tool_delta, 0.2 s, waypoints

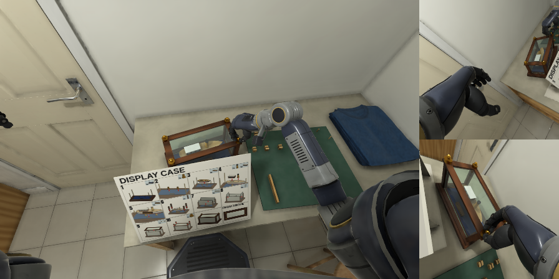R 113 595 399, 0 100 1, -82 -1 58, 6, tips 14 35 124, 24 56 125, 6 57 123, -9 40 61, -20 39 55. L -457 318 210, 8 98 19, -36 21 -91, 66, tips 15 -6 125, 21 -87 125, 4 -87 125, -12 -88 122, -27 -89 109. Base. Head -9 56. Camera 1577, 0 83 55, 100 0 0

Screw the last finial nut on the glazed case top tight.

R501501506501500554494t502510497i499496499m499497500r500500497l500500498 L500499500500500500500t500500500i500500500m500500500r500500500l500499500 B500500500
